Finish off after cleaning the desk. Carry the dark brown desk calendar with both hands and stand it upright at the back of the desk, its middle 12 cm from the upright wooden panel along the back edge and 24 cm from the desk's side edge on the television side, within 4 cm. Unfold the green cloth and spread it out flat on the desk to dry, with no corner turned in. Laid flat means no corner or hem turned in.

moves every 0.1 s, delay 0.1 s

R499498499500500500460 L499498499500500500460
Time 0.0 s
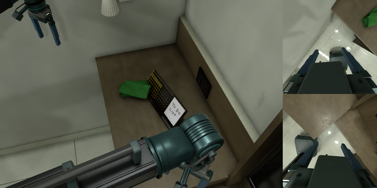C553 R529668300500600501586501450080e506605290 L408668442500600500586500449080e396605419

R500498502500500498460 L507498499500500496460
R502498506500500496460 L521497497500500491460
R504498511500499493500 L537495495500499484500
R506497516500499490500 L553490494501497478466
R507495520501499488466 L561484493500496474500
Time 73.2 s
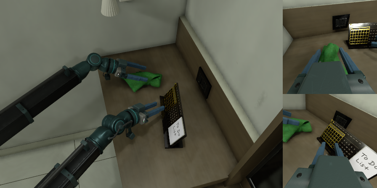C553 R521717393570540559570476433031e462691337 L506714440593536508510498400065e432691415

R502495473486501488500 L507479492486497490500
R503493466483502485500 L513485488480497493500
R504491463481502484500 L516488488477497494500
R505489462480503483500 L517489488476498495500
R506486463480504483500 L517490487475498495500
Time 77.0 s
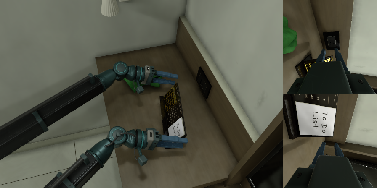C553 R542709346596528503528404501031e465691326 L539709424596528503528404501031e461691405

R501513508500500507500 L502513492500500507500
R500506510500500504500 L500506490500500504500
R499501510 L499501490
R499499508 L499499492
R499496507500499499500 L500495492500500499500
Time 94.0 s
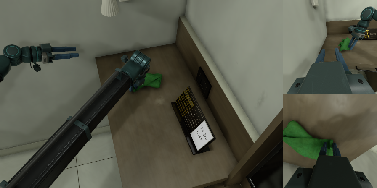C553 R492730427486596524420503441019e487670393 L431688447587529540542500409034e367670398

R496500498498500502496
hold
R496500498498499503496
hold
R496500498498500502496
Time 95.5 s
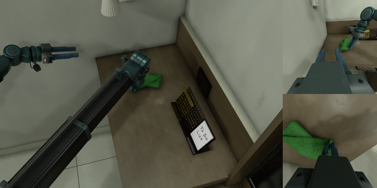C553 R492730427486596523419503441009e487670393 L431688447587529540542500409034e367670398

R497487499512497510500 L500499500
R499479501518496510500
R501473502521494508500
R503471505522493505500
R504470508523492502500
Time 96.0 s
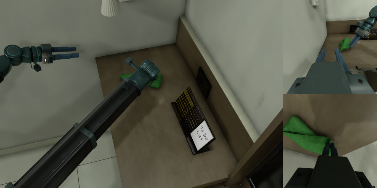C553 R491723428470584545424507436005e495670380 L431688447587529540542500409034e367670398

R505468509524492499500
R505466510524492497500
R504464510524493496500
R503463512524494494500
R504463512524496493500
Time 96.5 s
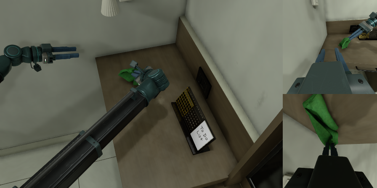C553 R494706433462558572434537435005e501670370 L431688447587529540542500409034e367670398

R503463513524498491500
R502462513523499489500
R501461513523499489500
R501460513523500489505
R501459513523500489500
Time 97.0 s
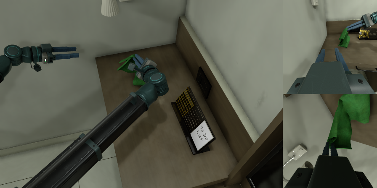C553 R496688440466528590447573457005e500670366 L431688447587529540542500409034e367670398

R501457513523501489500
R501455513524502489500
R500453513524502490500
R500453513524503491500
R499452513524505492500
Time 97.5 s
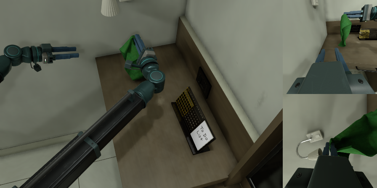C553 R497666448471493595463593495005e498670370 L431688447587529540542500409034e367670398

R499451512524506493500
R500454511523505493500
R500462508519504494500
R499473505514504496500
R499484502
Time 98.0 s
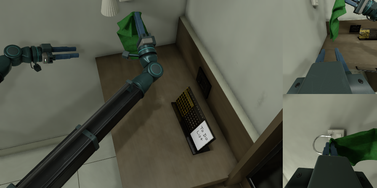C553 R497644454477458588477590537005e496670380 L431688447587529540542500409034e367670398

R499493500
hold
R499497499500500500500
hold
hold
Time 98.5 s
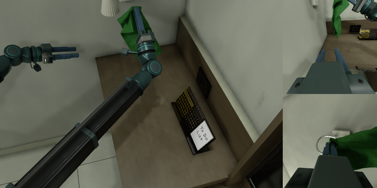C553 R497641455478453585480588543005e496670382 L431688447587529540542500409034e367670398

hold
hold
hold
hold
hold
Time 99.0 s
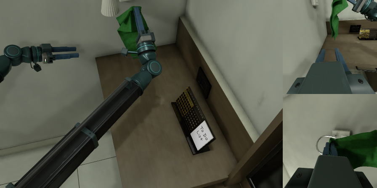C553 R497641455478453585479588543005e495670382 L431688447587529540542500409034e367670398

hold
hold
hold
hold
R501503489497500499500
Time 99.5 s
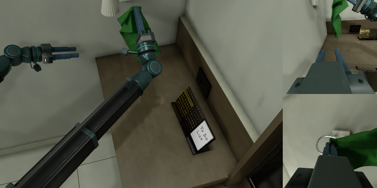C553 R497641455478453586479588543005e495670382 L431688447587529540542500409034e367670398

R503511477493500498500
R504519464489500497500
R504526457486499496500
R505532452484499495500
R504535453483500495500
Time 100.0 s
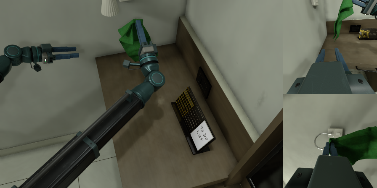C553 R499649441476467591483594530005e497670366 L431688447587529540542500409034e367670398

R502537455482500495500
R501539456481500495500
R502541456481500495500
R501540456481500495500
R501541456481500495500
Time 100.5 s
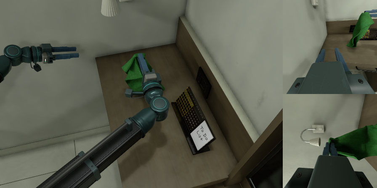C553 R501670416475500597492600497004e498670340 L431688447587529540542500409034e367670398

R502541456480500495500
R504542457479500495500
R506543458479500495500
R508542459479500494500
R510540461479500494500
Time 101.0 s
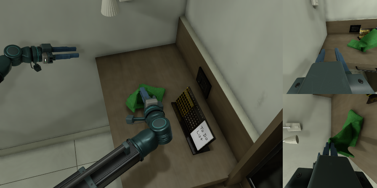C553 R503693393477537590501592462004e497670322 L431688447587529540542500409034e367670398

R515538462479500495500
R520533465480500495500
R524530469481500495500
R527526473482500496500
R528522478483500496500
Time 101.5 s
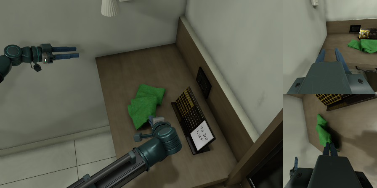C553 R512713373482569570509572431004e503670316 L431688447587529540542500409034e367670398

R527519483485500496500
R522514488488500496500
R515508492491500497500
R508503496
hold
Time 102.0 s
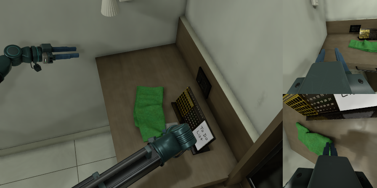C553 R525723365487585551513552416004e513670320 L431688447587530540542500409034e367670398

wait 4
R499498500
hold
R499498500
hold
hold
hold
R499502499 L499502499
R499506499e501507502 L499506500e500507501
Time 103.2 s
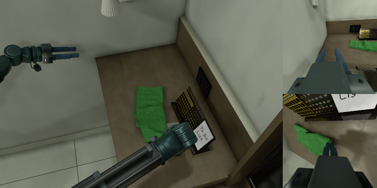C553 R526724365487586550513551415004e513670321 L431688447587529540542500409034e367670398

R500507500e501508502 L499507500e500508501
hold
hold
hold
R499498499
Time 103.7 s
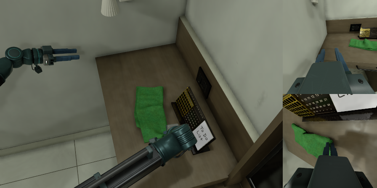C553 R526726365487586550513551415004e513672321 L431691447587530540542500409034e367672398

hold
R499498499500500500532 L502499499500501501505
L511504496499503503500
L522510493498505506500
L536518490498508510500
L546524487497511513497
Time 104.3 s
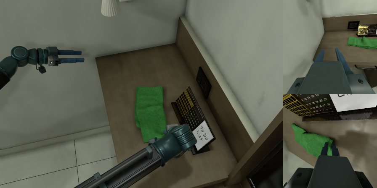C553 R526726365487586550513551415020e513672321 L438695445587536535537501407039e371672400

L548526485496511514500
L548526484497510514500
L547525484497509515507
R500497500500500499500 L547525484497509515500
R500496500503501496500 L547524484497508515500
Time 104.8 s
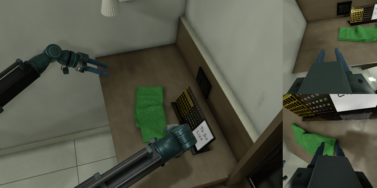C553 R526726365487586550513551415036e513672321 L465710438579559516518502402036e399672406

R499493499506502492500 L548522484497507515500
R499488497509503488500 L547520483498507514500
R499483495512504484500 L546517483498506513500
R499480493512506482500 L536513487499504511500
R499478492511506483500 L523508491500503507500
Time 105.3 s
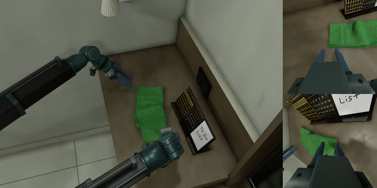C553 R526721364508578562520560422036e502672313 L491722429562578503505500400036e433672408

R499480492509505486500 L510503495500501503500
R500484493506504490500 L503499498500500501500
R499491496503502495500
R499495499
hold
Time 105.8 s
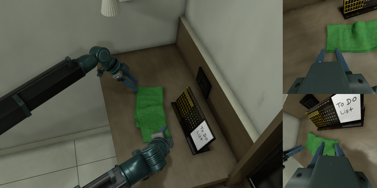C553 R526714361526567569526564428036e489672304 L496723428558582502503500400036e443672408

L499498500
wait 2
R495500501498500497500
R487502504495501493500
R477502509492501487500
R468499513489501481500
R461497514487500479500
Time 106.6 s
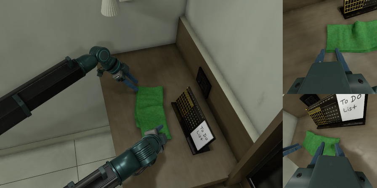C553 R521716363533569564532556423036e480672308 L496724428558582502503500400036e442672408

R459496514486500480500
R464500509485502485500
R474506501483506492500
R485513491482512499500
R494515483483516503500
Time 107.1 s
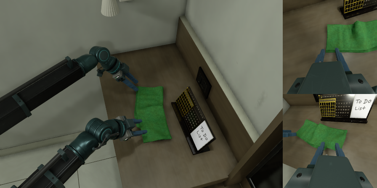C553 R502717368556571542541520411036e452672322 L496723428558582502503500400036e443672408

R500512480486516505500
R500508483490513504500
R500504489494509503500
hold
hold
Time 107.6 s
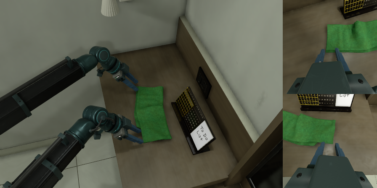C553 R501723360558581510517501401036e451672333 L496724428558582502503500400036e442672408

R499499499 L500498499500501500500
R501501498499499502500 L502499500500503501500
R502503498499498504500 L504500501500506502500
R503506498499497506500 L506503502500509503500
R503508497499497508500 L506505503500509505500
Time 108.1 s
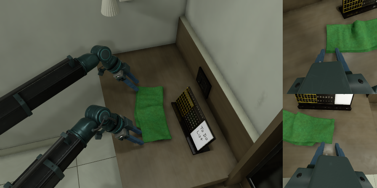C553 R502724359555583510518500402036e453672333 L497724428557582499499500400036e444672410

R503509498498499509500 L505507501501506507500
R503508499498500510500 L503507499501503509500
R501506500499500508500 L502505499501501508500
R501503500499500506500 L501503500501500505500
R500501500 L500500499
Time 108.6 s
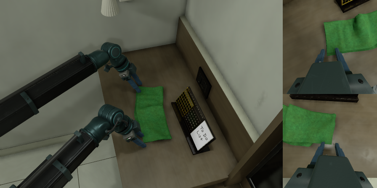C553 R503730359540591509520500402036e462672334 L500728429545589495489500401036e454672414

L500499499500500501500
hold
hold
R499497500500499498500
R499495500500499496500
